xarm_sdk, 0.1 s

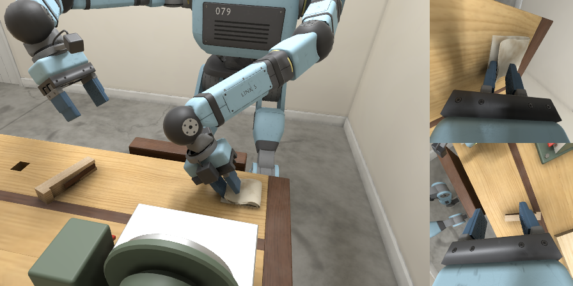R 761 -236 1051, 14 53 -84, 97 -26 0, 64. L 758 65 894, -3 57 -82, -3 82 58, 21. Camera 1216 106 1322, -81 -14 -57, -19 98 4
right.set_servo_cartesian([761.0, -236.0, 1051.0, -179.8, -33.0, 74.9])
right.set_gripper_position(576)
left.set_servo_cartesian([758.0, 64.7, 894.5, 144.9, -0.1, -177.6])
left.set_gripper_position(190)

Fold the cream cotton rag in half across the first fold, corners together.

right.set_servo_cartesian([761.0, -236.1, 1051.0, -179.8, -33.0, 74.9])
left.set_servo_cartesian([758.0, 61.7, 900.5, 145.1, -0.1, -177.6])
left.set_gripper_position(270)
